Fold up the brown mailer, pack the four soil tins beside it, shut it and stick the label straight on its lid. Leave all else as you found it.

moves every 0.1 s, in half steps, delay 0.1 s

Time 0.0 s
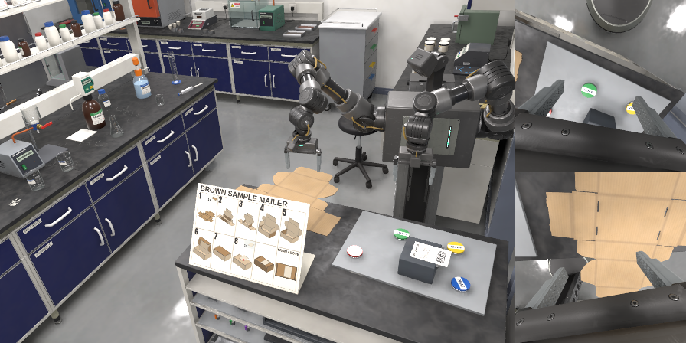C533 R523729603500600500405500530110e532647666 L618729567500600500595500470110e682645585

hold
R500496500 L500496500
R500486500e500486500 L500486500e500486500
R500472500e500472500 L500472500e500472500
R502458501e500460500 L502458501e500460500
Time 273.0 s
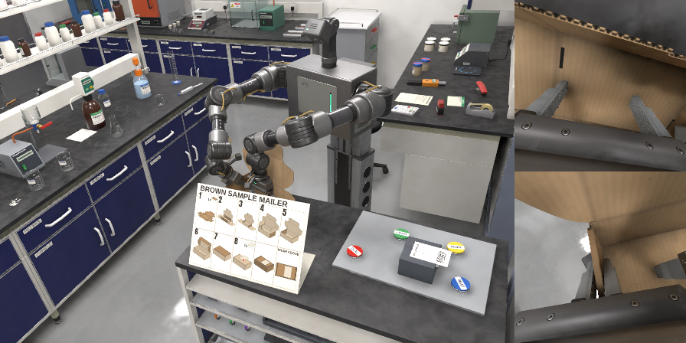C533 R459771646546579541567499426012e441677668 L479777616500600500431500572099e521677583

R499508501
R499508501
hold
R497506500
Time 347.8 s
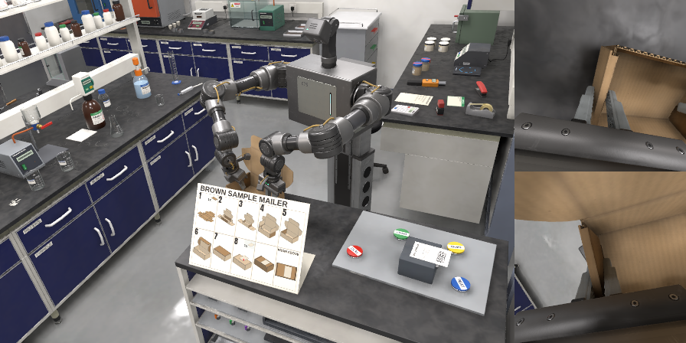C533 R457774645521594528567507426012e435674677 L488768604490599510432486572020e539676562

L501502499496500496500
L501502499494500495496
L501504499493500490500
L503504497491500489496
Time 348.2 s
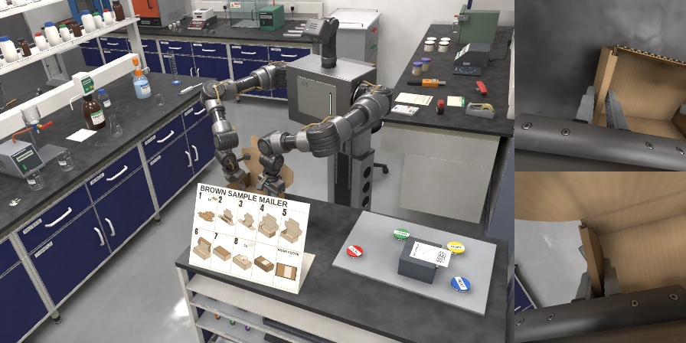C533 R457774645521594528567507426012e435674677 L488768604493599507432490573018e538676563

L504506496488500489500
L505506494487500488500
L507508493487500488500e469484534
L507510493488500489500e471480531
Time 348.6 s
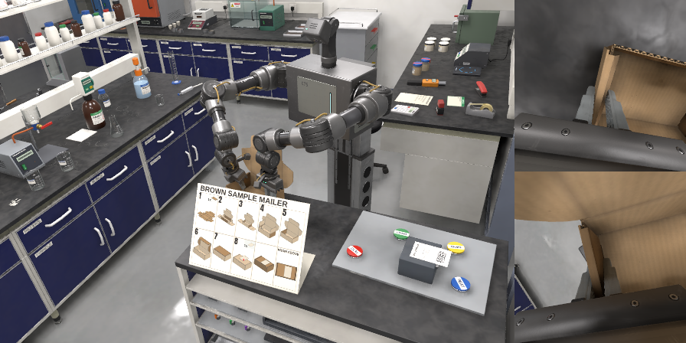C533 R457774645521594528567507426012e435674677 L489768604499600501432499573018e533674568

Le477484528
L507512493493500493500
hold
hold
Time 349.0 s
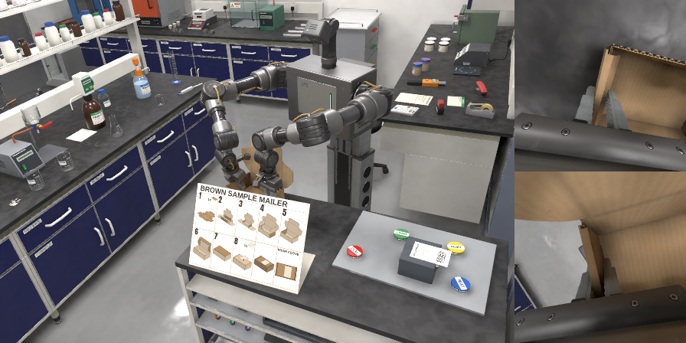C533 R457774645521594528567507426012e435675677 L489768604501600498432502573019e530671571

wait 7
L507510493
hold
L507508493
L507506493
L507504493
hold
L507502493
hold
L504500493
L504498493
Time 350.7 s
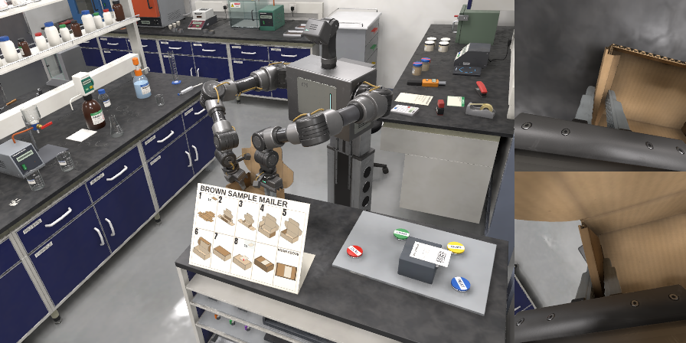C533 R457774645521594528567507426012e435675677 L489768603502600498432503573019e530670572

hold
hold
hold
hold
hold
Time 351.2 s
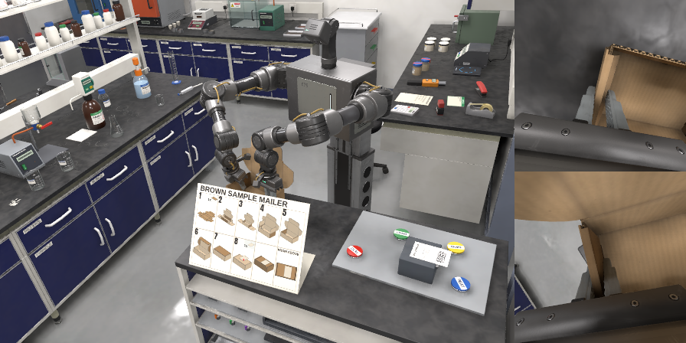C533 R457774645521594528567506426012e435675677 L489768603502600497432503573018e530670572

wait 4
L503500497497500497507
L501500499497500497515
L500500500497500497504
L496500504497500497495
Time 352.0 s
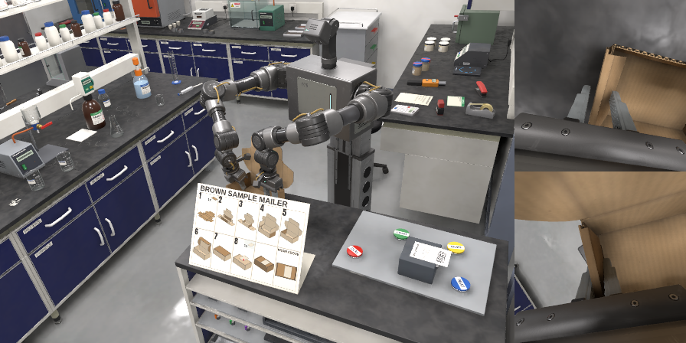C533 R457774645521594528567507426012e434675677 L489768603503600497432504573033e530670572

L496502504
L497502503
L497506503501500499508
L497512503
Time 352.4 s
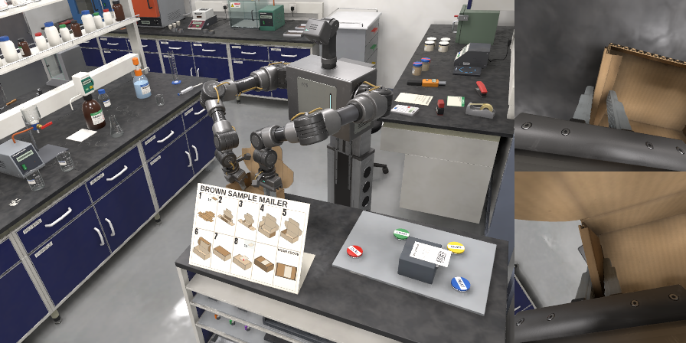C533 R457774645521594528567507426012e435675677 L489768604504600496432506573022e528670574

L496516502
L496518502
L499518501
L500518500
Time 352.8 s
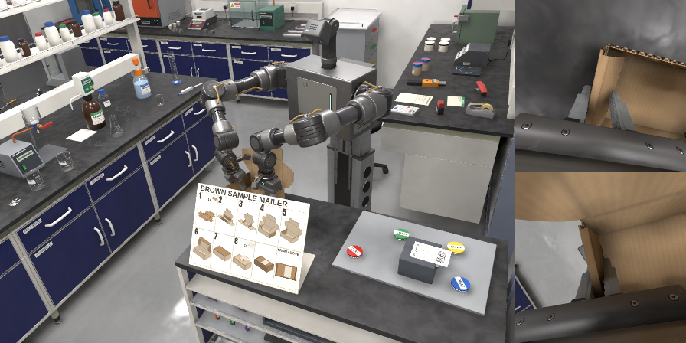C533 R457774645521594528567507426012e434675677 L488771604504600497432505573030e528672574

L500514500
L500512500
hold
hold
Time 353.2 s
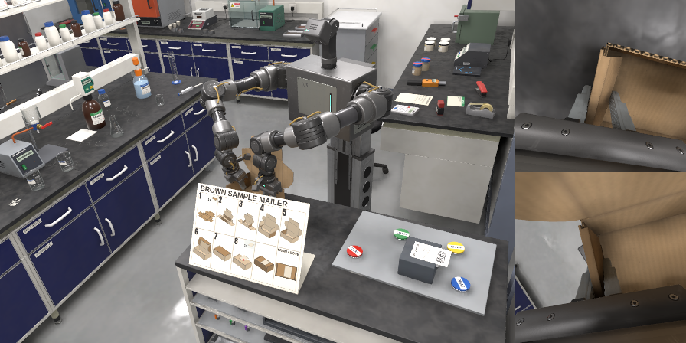C533 R457774645521594528567507426012e434675677 L488773604504600497432505573030e527674574

L499502499
hold
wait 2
L501500499500500500494
L501500499499500499500
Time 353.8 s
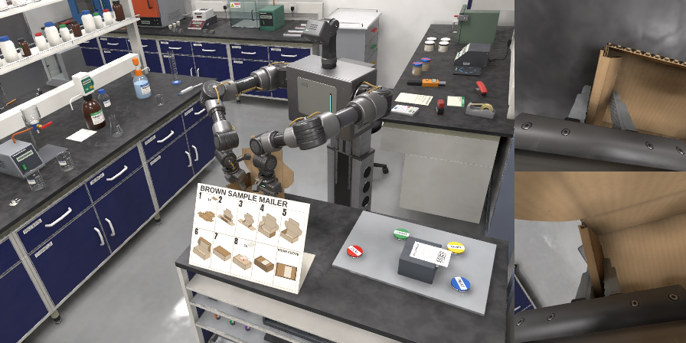C533 R457774645521594528567507426012e434675677 L488773604504600497432505573030e527674574

L503500497499500499492
L503500497
L503500497497500497492
L504500496
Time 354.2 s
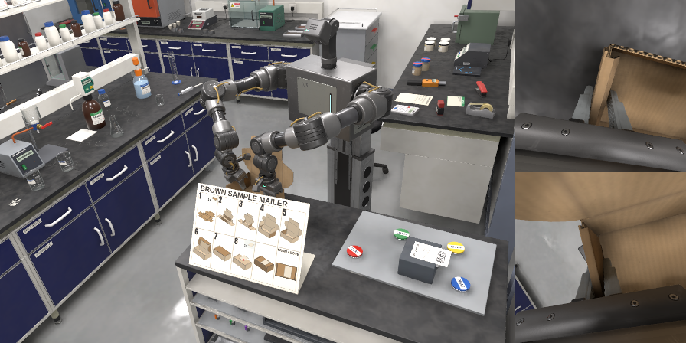C533 R457774645521594528567507426012e434675677 L488773604503600497432504573022e528674573

L504500496497500497492
hold
L503502497496500496493
L504500496
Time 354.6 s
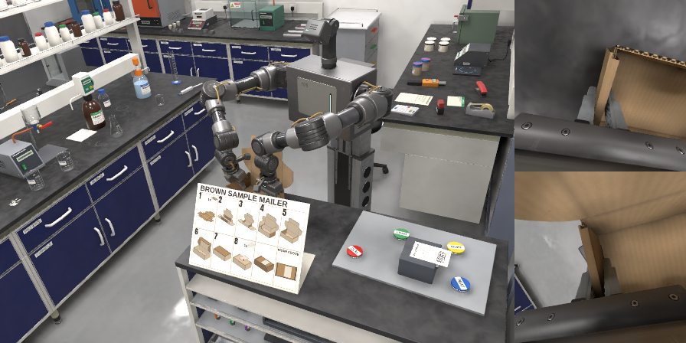C533 R457774645521594528567507426012e434675677 L489773603503600498432504573012e529674572

hold
hold
hold
L500502500497500497497
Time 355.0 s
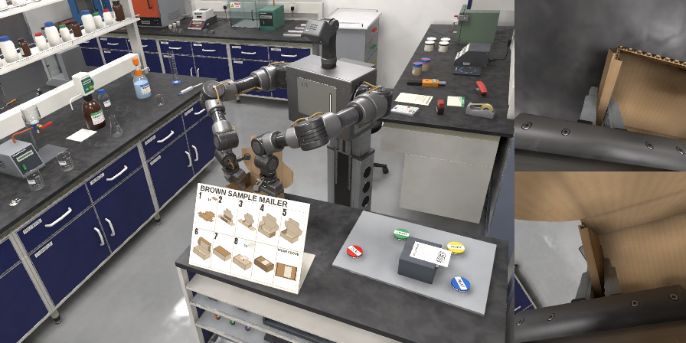C533 R457774645521594528567507426012e434675677 L489773603504600497432505573011e529674572

hold
L501502499
hold
hold
hold
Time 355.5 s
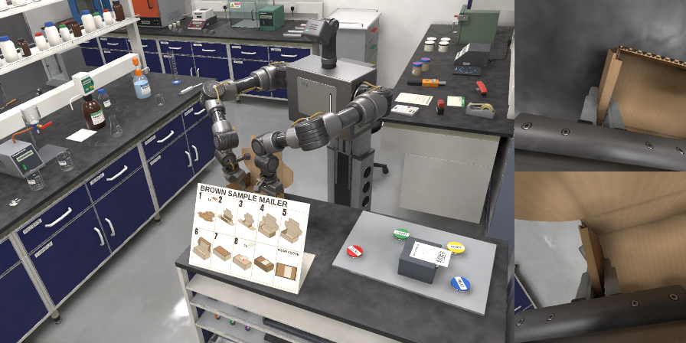C533 R457774645521594528567507426012e434675677 L489773603503600497432504573010e529674572

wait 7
L501504499
hold
L501508499
hold
L501512499
L501514499
L501516499
L501518499
hold
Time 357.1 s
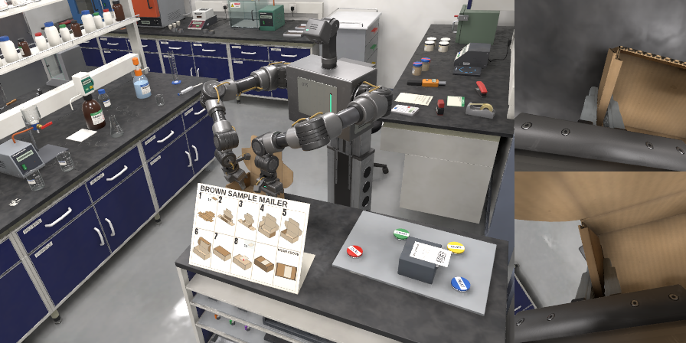C533 R457774645521594528567507426012e434675677 L489773603503600497432504573010e529674572

L501520499
L501522499
L503524497
hold
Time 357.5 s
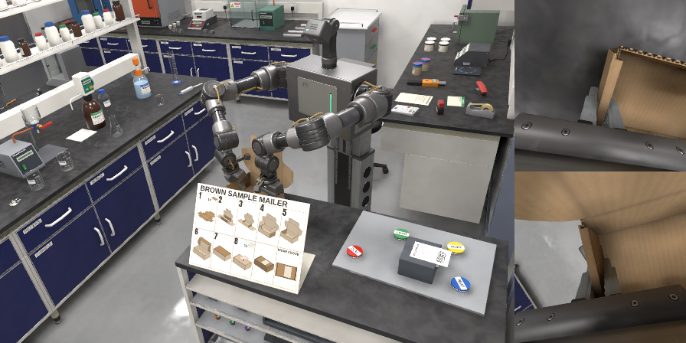C533 R457774645521594528567507426012e434675677 L489773603503600497432504573010e529675572

L503522497496500496500
hold
hold
hold
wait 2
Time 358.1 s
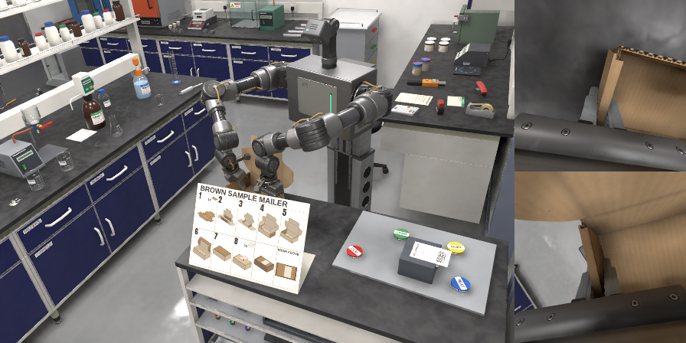C533 R457774645521594528567507426012e435675677 L489774603502600497432503573010e529675572

hold
R499504501 L501516499
R499502501 L501512499
R499500501 L501508499
R499498501 L501502499
R499496501 L501498499
R499494501 L501492499
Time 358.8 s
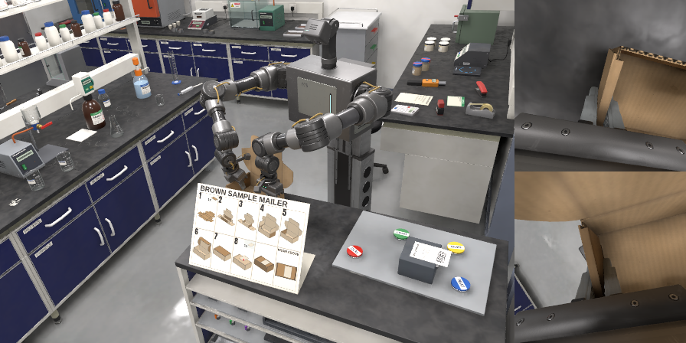C533 R457774645521594528567507426012e434675677 L489774603502600497432503573010e529675572

R501492501 L503490497e489484515
R504494498e512490484 L504492496
R505496494 L507496493
R507498490 L508498488
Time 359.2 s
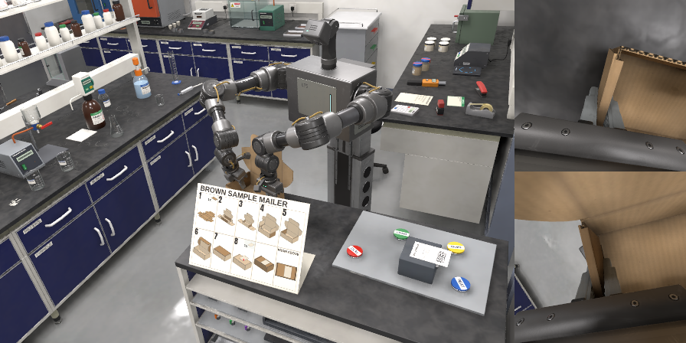C533 R457773645521594528567507426012e434673677 L489772602502600497432504573010e529673572

R509502487 L512502484
R513500483 L515500481
R515500481 L518500478
R516500480 L517500475
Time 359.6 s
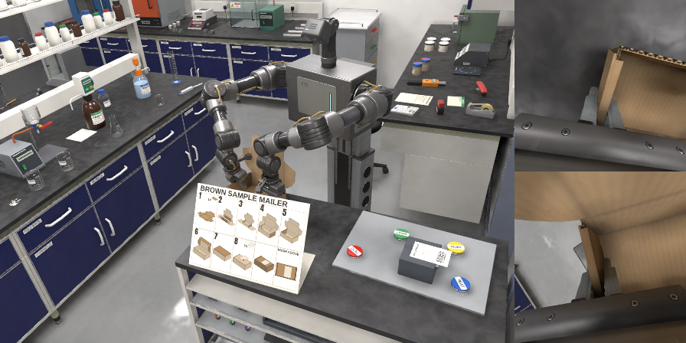C533 R459772642521594528567507426012e436673674 L491772600502600497432504573010e532672570

R516500480 L517500475
R516500480 L517500475
R515500478 L517500475
R515500478 L516500477
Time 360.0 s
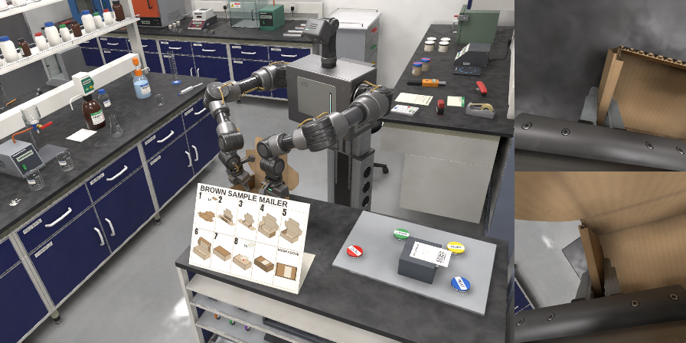C533 R462772637521594528567507426012e440674670 L495772595502600497432503573010e535672566

R512500481 L516500480
R512502484 L515502481
R508504488 L511502485
R507504493 L508504488494500495500
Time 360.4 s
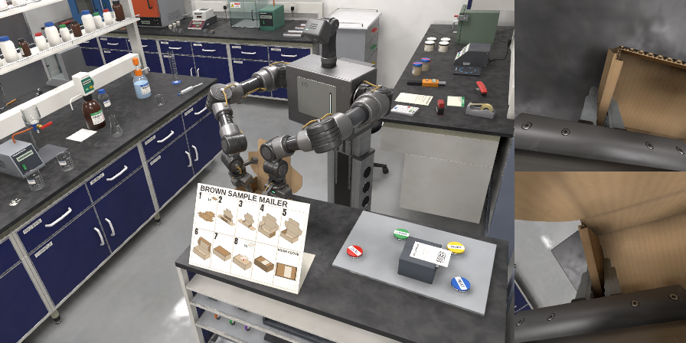C533 R465772633521594528567507426012e443675666 L498772590502600497432503573010e539672563

R503506497 L505504494
R501506501 L503506497494500495500
R500506503 L500506500
R500506503 L500506500
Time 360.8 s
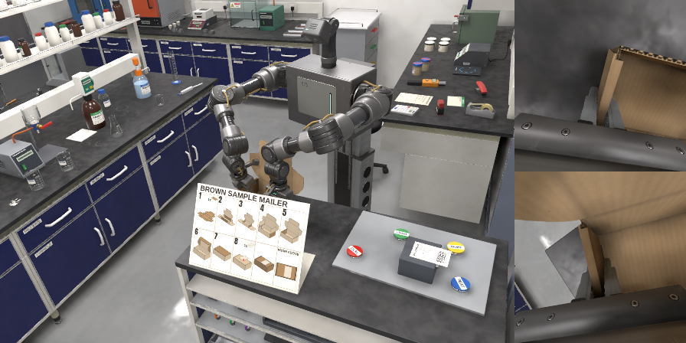C533 R466774631521594528567507426012e444676665 L499773589503600497432504573010e539672562

R499504501 L503504500
R499504501 L503504500
hold
hold
